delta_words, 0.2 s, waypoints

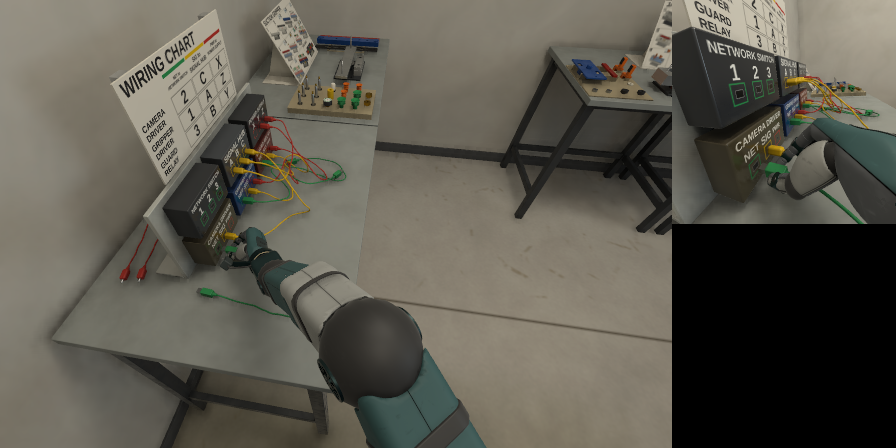R -262 648 482, -74 65 20, 15 -13 98, 3, tips 16 34 124, 16 59 126, 7 45 63. Base. Head 53 49. Camera 697, 0 75 66, 100 0 0

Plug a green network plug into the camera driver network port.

R left 5 up 1 tipnear 1 close 3t502516495i503483494m500500499 B501500500
